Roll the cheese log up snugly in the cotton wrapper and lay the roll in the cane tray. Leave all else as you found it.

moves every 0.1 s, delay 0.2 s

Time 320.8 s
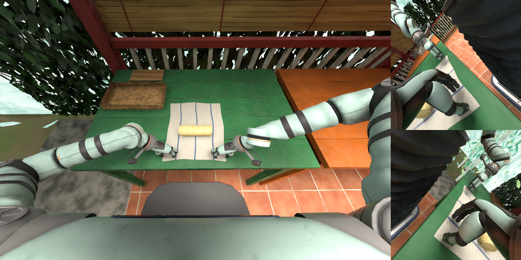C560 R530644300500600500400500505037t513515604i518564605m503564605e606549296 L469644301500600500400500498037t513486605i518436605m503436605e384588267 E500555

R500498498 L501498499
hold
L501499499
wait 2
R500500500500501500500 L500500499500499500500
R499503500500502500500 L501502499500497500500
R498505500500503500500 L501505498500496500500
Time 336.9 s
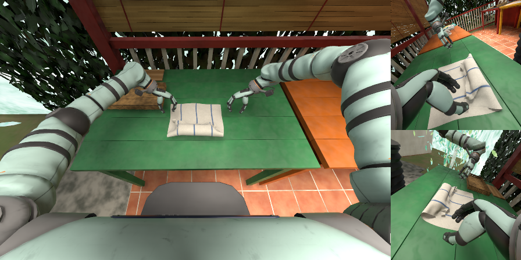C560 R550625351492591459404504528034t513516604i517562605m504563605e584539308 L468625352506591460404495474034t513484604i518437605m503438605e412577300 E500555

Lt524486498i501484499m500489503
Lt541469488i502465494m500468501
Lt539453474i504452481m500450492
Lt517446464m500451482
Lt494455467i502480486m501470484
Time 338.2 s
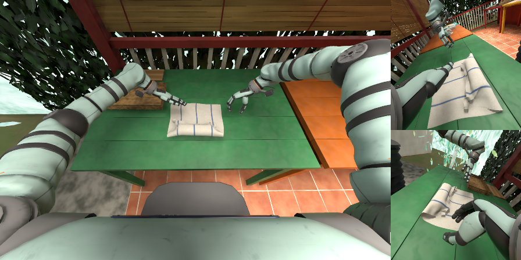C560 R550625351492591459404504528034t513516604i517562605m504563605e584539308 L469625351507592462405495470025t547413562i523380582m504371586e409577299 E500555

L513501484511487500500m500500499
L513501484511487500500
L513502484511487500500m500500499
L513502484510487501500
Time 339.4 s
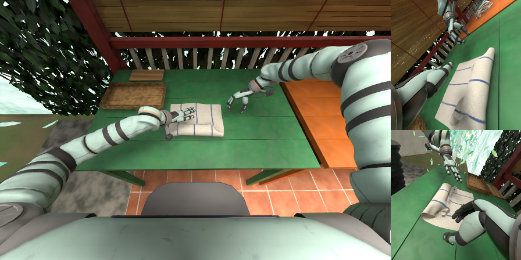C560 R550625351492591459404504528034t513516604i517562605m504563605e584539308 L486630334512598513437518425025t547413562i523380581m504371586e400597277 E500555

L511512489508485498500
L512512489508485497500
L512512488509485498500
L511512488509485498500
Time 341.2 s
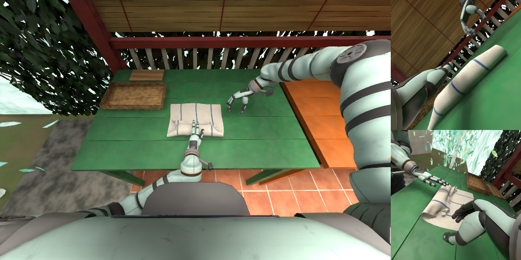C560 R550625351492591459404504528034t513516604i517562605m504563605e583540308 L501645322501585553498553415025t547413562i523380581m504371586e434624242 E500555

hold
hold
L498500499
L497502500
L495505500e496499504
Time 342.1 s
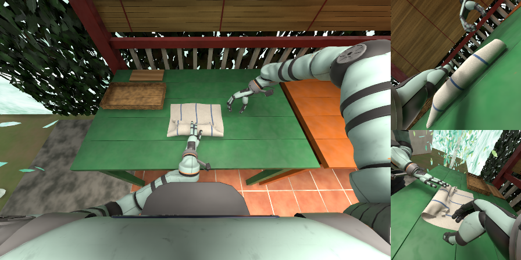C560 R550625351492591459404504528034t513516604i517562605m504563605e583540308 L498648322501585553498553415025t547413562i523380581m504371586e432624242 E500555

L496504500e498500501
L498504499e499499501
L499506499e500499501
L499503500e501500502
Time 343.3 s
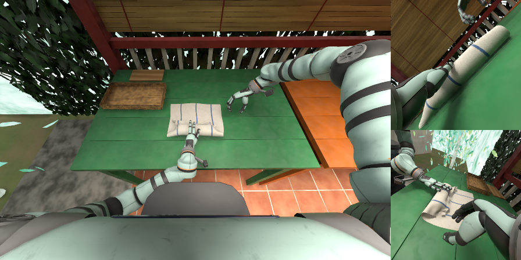C560 R550625351492591459404504528034t513516604i517562605m504563605e583540308 L496653328501585553498553415024t547413562i523380581m504371586e431623246 E500555

L499498513t500500501e503498511
L499498513e503498511
L500498513t499500501e504498511
L500498512t499500501e504498511
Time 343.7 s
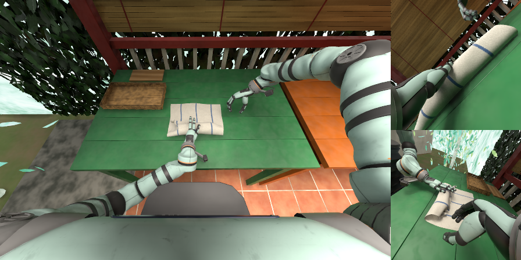C560 R550625351492591459404504528034t513516604i517562605m504563605e583540308 L496653334501585553498553415024t547413562i523380581m504371586e432623250 E500555

L500498513t500501502e503497512
L499498514e504497512
L499498513t499501501e504497511
L500499511t499500501e503497510
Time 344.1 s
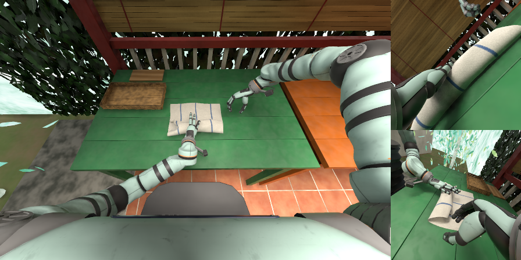C559 R550625351492591459404504528034t513516604i517562605m504563605e583540308 L497652340501585553498553415025t547413562i523380581m504371586e433622255 E500555

L499499508e502498508
L499499505e502499506
L499499503e502499504
Lt501500500e501499503
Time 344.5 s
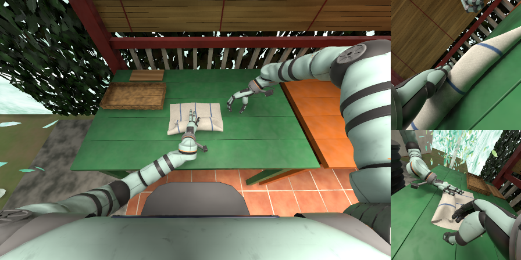C560 R550625351492591459404504528034t513516604i517562605m504563605e583540308 L497652344501585553498553415025t547413563i523380581m504371586e434621258 E500555

L499499500
L499499500t501500499
hold
hold
L499495499t499500500
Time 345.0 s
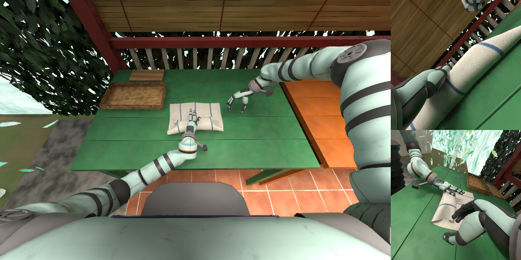C560 R550625351492591459404504528034t513516604i517562605m504563605e583540308 L497652345501585553498553415025t548413563i523380581m504371586e434620259 E500555

L499491498
L495491494
L491493488
L488495484
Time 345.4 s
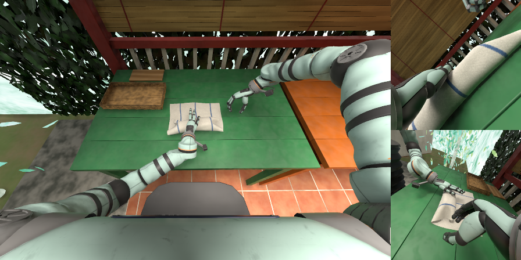C560 R550625351492591459404504528034t513516604i517562605m504563605e583540308 L497650345501585553498553415025t547413562i523380581m504371586e434620259 E500555

L487497483
L487498483
L487499483
L488500483e487500488
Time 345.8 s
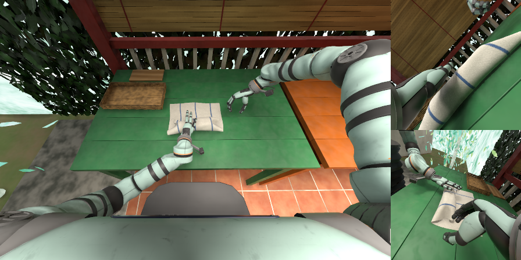C560 R550625351492591459404504528034t513516604i517562605m504563605e584540308 L492648339501585553498553415025t547413562i523380581m504371586e429621253 E500555

L490502484e489500490
L495505487e494500492
L498507491
L499507495
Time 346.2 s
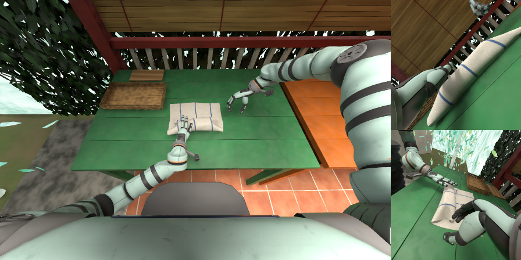C560 R550625351492591459404504528034t513516604i517562605m504563605e584540308 L487649332501585553498553415025t547413562i523380581m504371586e423622247 E500555

L500507498
L500504501
L499500503
L499499505
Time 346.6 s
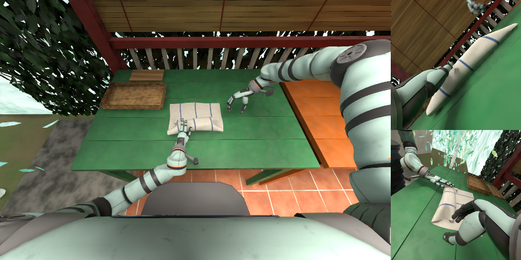C560 R550625351492591459404504528034t513516604i517562605m504563605e583540308 L486653329501585553498553415025t547413562i523380581m504371586e423622246 E500555

L500499507
L500498508
L499498509
L500499511
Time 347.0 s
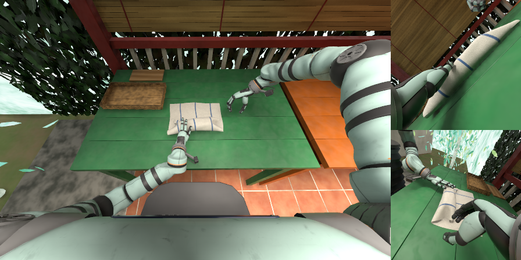C560 R550625351492591459404504528034t513516604i517562605m504563605e584540308 L486653332501585553498553415025t547413562i523380581m504371586e423622247 E500555

L500499513
L499499513
L499498513e502497514
L499498513e502497514
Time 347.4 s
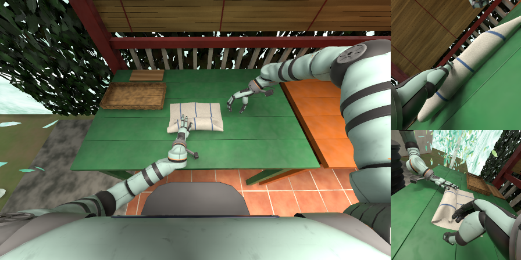C559 R550625351492591459404504528034t513516604i517562605m504563605e584540308 L487653337501585553498553415024t547413562i523380581m504371586e424621251 E500555

L499499513t500500501e503497512
L500499513e504497512
L500498513e504497512
L500498512t499501502e504498511
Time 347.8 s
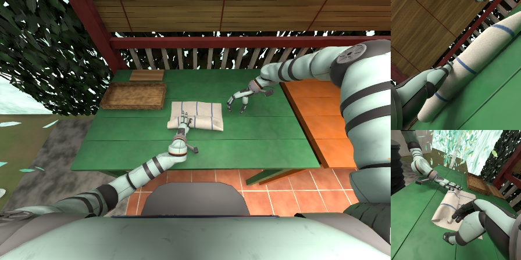C560 R550625351492591459404504528034t513516604i517562605m504563605e583540308 L486653343501585553498553415024t547413562i523380581m504371586e425620256 E500555

L500499510e504498509
L500499507e503498507
L500499504e503498505
Lt501501501e502499504
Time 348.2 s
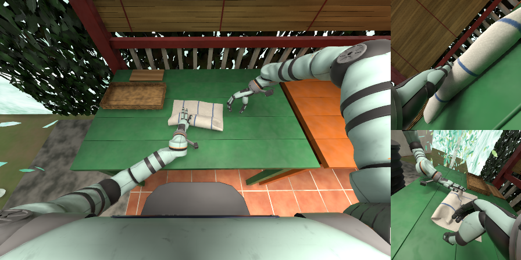C560 R550625351492591459404504528034t513516604i517562605m504563605e584540308 L487652348502585553498553415024t546412562i523380581m504371586e426619260 E500555

L499500501
L499500500
hold
hold
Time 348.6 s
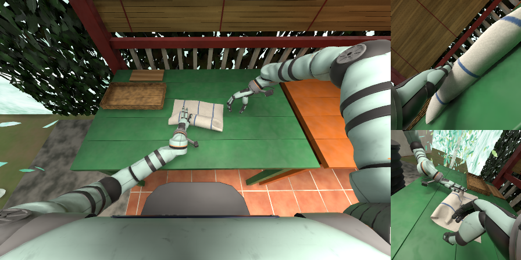C560 R550625351492591459404504528034t513516604i517562605m504563605e583540308 L487652350502585553498553415025t546413563i523380581m504371586e426619261 E500555

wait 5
L500500498
L500500497
L500500494
L499500492t501501500
L499500490
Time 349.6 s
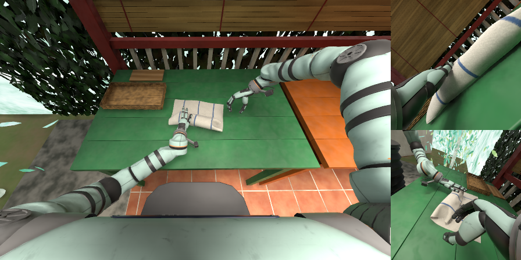C560 R550625351492591459404504528034t513516604i517562605m504563605e584540308 L487652349502585553498553415025t546413563i523380581m504371586e426619261 E500555

L499500488t501501500
L500500486
L500500485t499500501
L499500485t500499500
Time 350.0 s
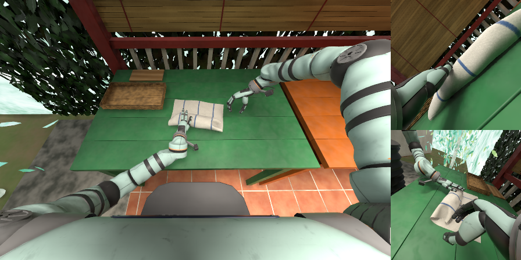C560 R550625351492591459404504528034t513516604i517562605m504563605e584540308 L487653345501585553498553415025t546413562i523380581m504371586e426620257 E500555

L499500485
L500499486
L500499486e497501493
L499498486e497501493
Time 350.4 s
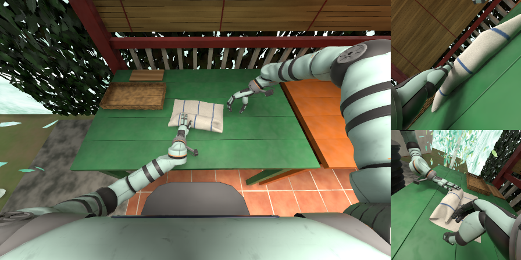C560 R550625351492591459404504528034t513516604i517562605m504563605e584540308 L486653339501585553498553415025t547413563i523379581m504371586e425621252 E500555

L499498486e498501491
L499499485e498501491
L499499486e498501492
L500499488e499501493
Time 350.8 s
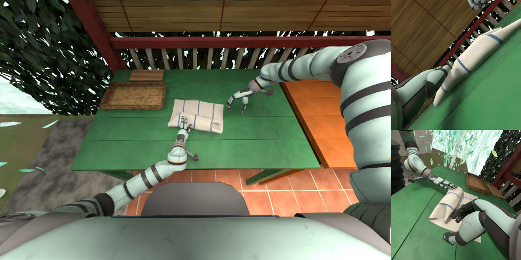C560 R550625351492591459404504528034t513516604i517562605m504563605e584540308 L486653333501585553498553415025t547413562i523379581m504371586e423622248 E500555

L500498490e499501494
L499499492e499501495
L500499493e500501497
L500499495
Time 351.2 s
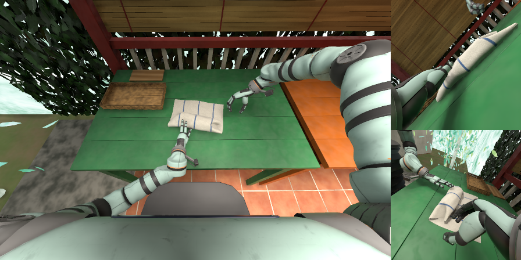C560 R550625351492591459404504528034t513516604i517562605m504563605e584540308 L486653328501585553498553415025t547413562i523379581m504371586e422622244 E500555

hold
hold
hold
L501493501498500500500
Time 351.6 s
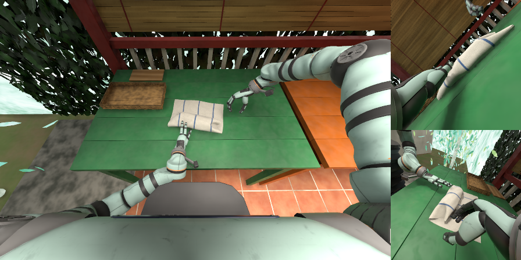C560 R550625351492591459404504528034t513516604i517562605m504563605e584540308 L486653326501585553498553415025t547413562i523379581m504371586e422622243 E500555

L503487504496501500500
L505482506495502500500
L507478509493502500500
L509477513490503501500
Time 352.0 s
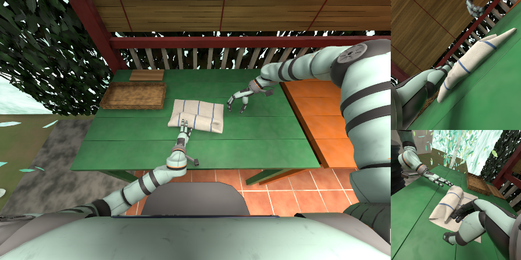C560 R550625351492591459404504528034t513516604i517562605m504563605e584540308 L487650327502587549497549413025t547413562i523379581m504371586e422622244 E500555

L509477516488504501500e513496526
L509479517487504501500e514494530
L510480518487505501500e513492535
L510481518486505501500e511488539
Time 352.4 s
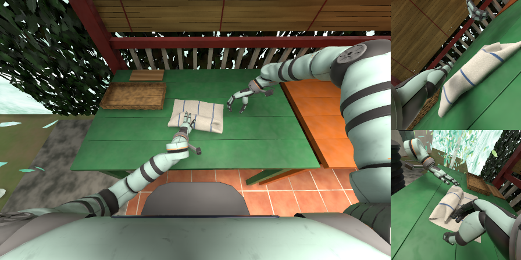C560 R550625351492591459404504528034t513516604i517562605m504563605e583540308 L491641333502594535492535407025t547413562i523379581m504371586e427622252 E500555

L509481518486505501500e511484541
L508483518486505502500e510481540
L508487517486504502500e510479539
L508489517485503502500e511477538
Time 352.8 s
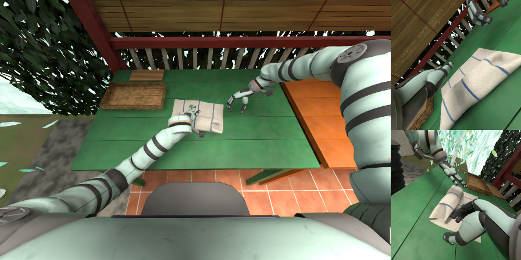C560 R550625351492591459404504528034t513516604i517562605m504563605e583540308 L496634341502599514484514402024t547413562i523379581m504371586e432617268 E500555

L508492517485503503500e511474536
L508493517486503503500e511472535
L507493516486503502500e510470532
L505494512489502501500e509475525
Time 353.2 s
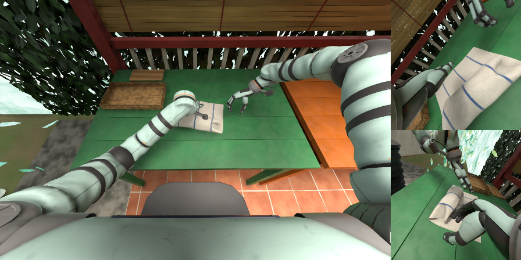C560 R550625351492591459404504528034t513516604i517562605m504563605e584539308 L499630348497600492479491403024t547413562i523379581m504371586e437607284 E500555

L503495508492501501500e508481517
L501497504496501501500e505489509
L500497501
hold
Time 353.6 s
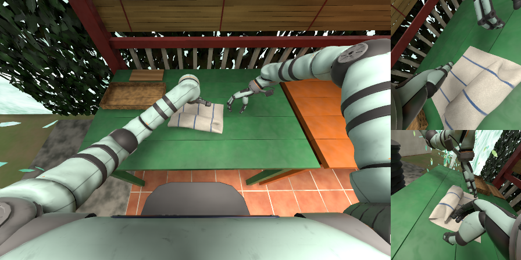C560 R550625351492591459404504528034t513516604i517562605m504563605e584539308 L501629353494597476477475406024t547413562i523379581m504371586e441596294 E500555

hold
Li500500501
Lt509507504i499504505m500502502
Lt519527517i497513513m500508507
Lt512552532i496522518m500521515
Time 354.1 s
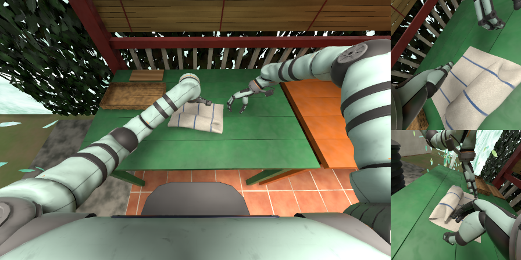C560 R550625351492591459404504528034t513516604i517562605m504563605e584539308 L502629353494597476476475406025t547413562i523379581m504371586e442595295 E500555

Lt484572538i497522516m500532516
Lt450573526i498516510m500530511
Lt454549511i499512506
Lt471527499
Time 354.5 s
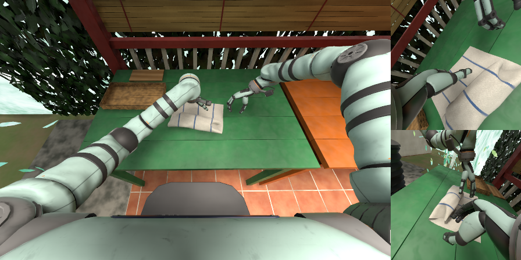C560 R550625351492591459404504528034t513516604i517562605m504563605e584539308 L502629353494597476476476406051t561459593i519399598m504392601e442595295 E500555

hold
L499499498t495505498
L499502498
L499506497t498501500e496498502
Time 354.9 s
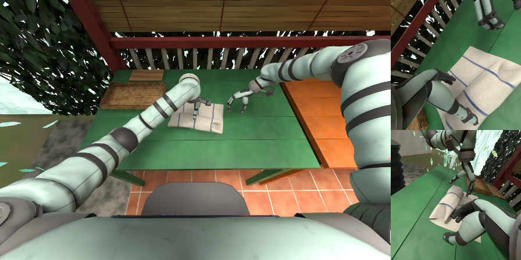C560 R550625351492591459404504528034t513516604i517562605m504563605e584539308 L502629353494597476476476406080t516508604i518410604m504410605e442595295 E500555

L499511497e493496503
L499514496e495499501
L498516496
L498516495
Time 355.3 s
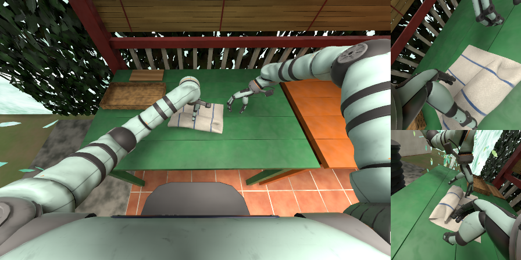C560 R550625351492591459404504528034t513516604i517562605m504563605e584539308 L502632352493597476477476406080t513511603i518411604m504410605e440595296 E500555

L498515495
L498515495499500500500
L499512496
L499508497499500500500
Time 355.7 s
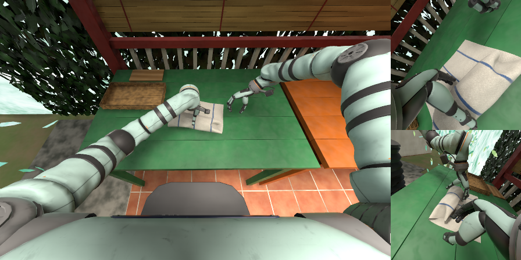C560 R550625351492591459404504528034t513516604i517562605m504563605e584539308 L501640351494597476477475406080t512511603i518411604m504411605e439597294 E500555

L499504498
L499500499
hold
hold
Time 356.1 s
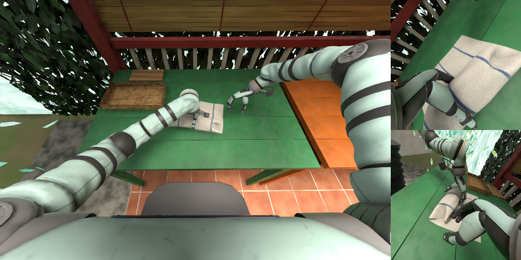C560 R550625351492591459404504528034t513516604i517562605m504563605e584539308 L501644350493597475477474406080t512511603i518411604m504411605e439598293 E500555

L499498499497500500500t500495501i500505501m500505500
L499499500494500501500
L500499500492500502500t500495501i500505501m500505500
L501499500490500503500t500493500i500505500m500505500
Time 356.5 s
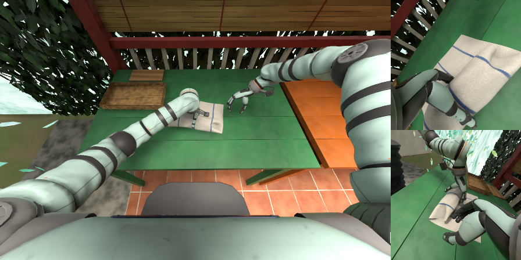C560 R550625351492591459404504528034t513516604i517562605m504563605e584539308 L501644350493596472477471407080t513508604i518414605m504413605e440598293 E500555

L500499500490500503500i500505500m500505500
L500498499491500502500t500495500i500504500m500505500
L499498499492500502500t500494500i500504500m499505500
L499499499494500501500t500494500i500505500m499505500
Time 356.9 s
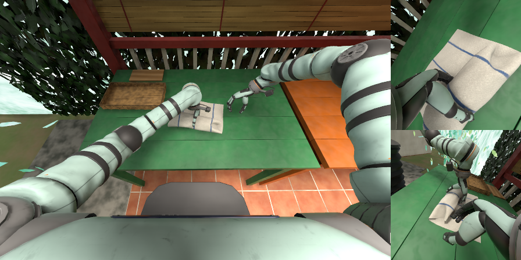C560 R550625351492591459404504528034t513516604i517562605m504563605e583539308 L501644350489590458478457412068t513500604i518420605m504419605e445594296 E500555

L499498499497500501500t500494500m500505500
L499498499499500500500t500495500i500505500m500505500
Lt500495500i500505500m500505500
L499498498t500495500i500505500m500505500
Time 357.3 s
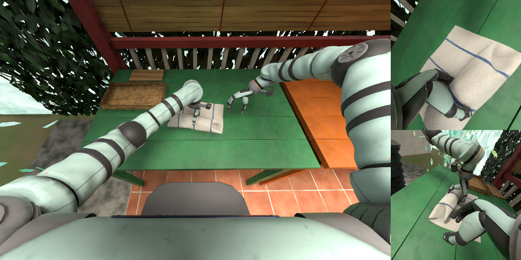C560 R550625351492591459404504528034t513516604i517562605m504563605e583539308 L501644350487586451479450416057t513494604i518424605m503424605e449591298 E500555

Li500505500m500505500
Lt500499500i500505500
Li500506500m500501500
Lt500499500
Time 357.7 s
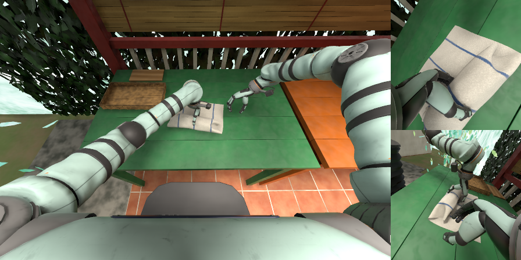C560 R550625351492591459404504528034t513516604i517562605m504563605e584539308 L501644350488586451479450416056t513495604i518426605m503425605e449591298 E500555

Lt500499500m500499500
Lt500495500i500503500m500501499
Lt500489500i500506500m500503499
L499497498t501484500i500510500m500505500
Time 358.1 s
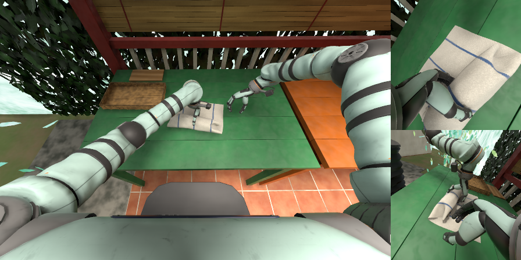C560 R550625351492591459404504528034t513516604i517562605m504563605e584539308 L501644350488586451479450416057t513496604i518427605m503426605e449591298 E500555

Lt501484499
hold
Lm500506499
hold
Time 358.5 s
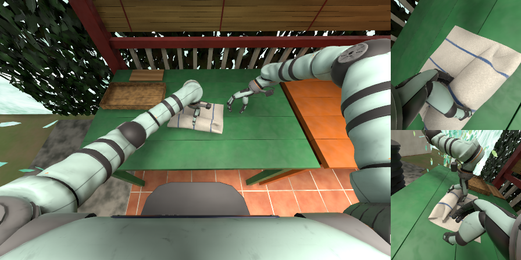C560 R550625351492591459404504528034t513516604i517562605m504563605e584539308 L501644350488586451479450416055t513494605i518427605m503426605e449591298 E500555

hold
hold
hold
hold
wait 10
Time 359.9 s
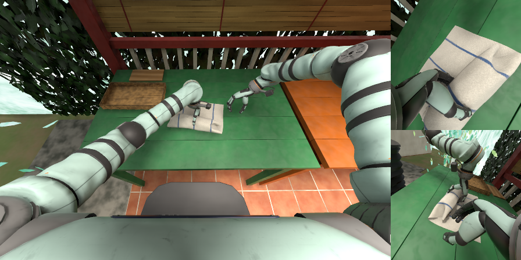C560 R550625351492591459404504528034t513516604i517562605m504563605e584539308 L501644350488586451479450416055t513494604i518427605m503426605e449591298 E500555

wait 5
L498497498503500500500
L498497496507500499500
L498496493511499497500
L498496491514499496500
L497496491515499497500
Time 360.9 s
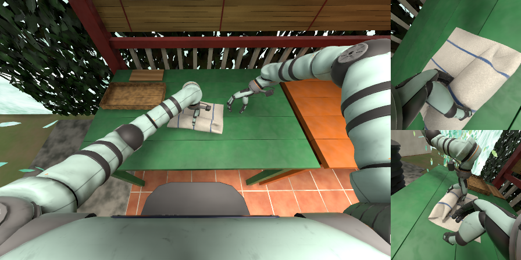C560 R550625351492591459404504528034t513516604i517562605m504563605e583539308 L501644349489590457479456413055t513494604i518427605m503426605e446593296 E500555

L497496491514499497500
L498497491514499496500
L498497492515499496500
L498498491515499497500
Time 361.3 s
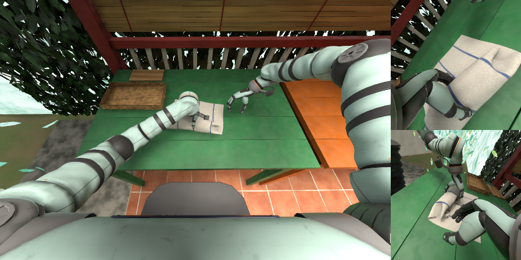C560 R550625351492591459404504528034t513516604i517562605m504563605e584539308 L500643346495598478478478405055t513494604i518427605m503426605e437600291 E500555

L498498491514499497500
L498498491514499497500e486507488
L499499491515499497500e487507488
L499499491515499497500
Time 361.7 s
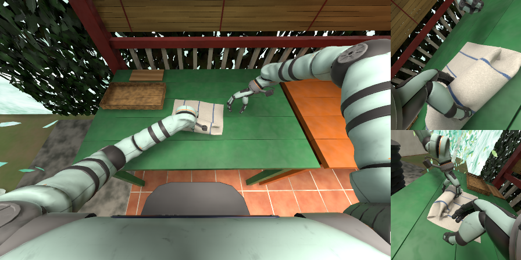C560 R550625351492591459404504528034t513516604i517562605m504563605e584539308 L500643344500600501479501402055t513494604i518427605m503426605e430606284 E500555

L498500491515499497500
L498501491515499497500
L498501492515499497500
L498501492515499498500
